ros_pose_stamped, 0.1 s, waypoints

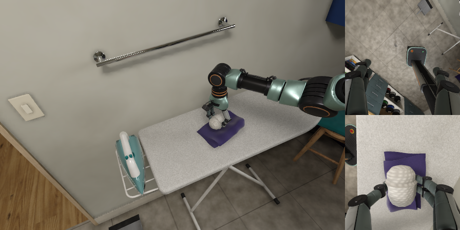R 490 -491 973, 0 0 -100, 87 -49 0, 48, tips 0 -34 146, 12 30 147, -12 31 147. L 314 326 1340, 0 0 -100, 0 -100 0, 126, tips 0 75 145, 12 -74 147, -12 -74 147. Camera 352 158 1635, 36 -64 -68, -92 -39 -11
right_pose: {position: {x: 0.4896, y: -0.4915, z: 0.9734}, orientation: {x: 0.864, y: 0.503, z: 0.001, w: 0.000}}
right_gripper: {position: 0.0481}
right_thumb: {thumb_x: 0.0000, thumb_y: -0.0345, thumb_z: 0.1456}
right_index: {index_x: 0.0115, index_y: 0.0304, index_z: 0.1470}
right_middle: {middle_x: -0.0115, middle_y: 0.0311, middle_z: 0.1468}
left_pose: {position: {x: 0.3142, y: 0.3256, z: 1.3403}, orientation: {x: 1.000, y: 0.000, z: -0.001, w: 0.000}}
left_gripper: {position: 0.1261}
left_thumb: {thumb_x: 0.0000, thumb_y: 0.0751, thumb_z: 0.1454}
left_index: {index_x: 0.0115, index_y: -0.0741, index_z: 0.1465}
left_middle: {middle_x: -0.0115, middle_y: -0.0741, middle_z: 0.1465}

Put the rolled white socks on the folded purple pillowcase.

right_pose: {position: {x: 0.4765, y: -0.5281, z: 0.9427}, orientation: {x: 0.858, y: 0.513, z: 0.000, w: 0.000}}
right_gripper: {position: 0.0324}
right_thumb: {thumb_x: 0.0000, thumb_y: -0.0292, thumb_z: 0.1447}
right_index: {index_x: 0.0115, index_y: 0.0257, index_z: 0.1460}
right_middle: {middle_x: -0.0115, middle_y: 0.0256, middle_z: 0.1458}
left_pose: {position: {x: 0.3146, y: 0.3256, z: 1.3401}, orientation: {x: 1.000, y: 0.000, z: 0.000, w: 0.000}}
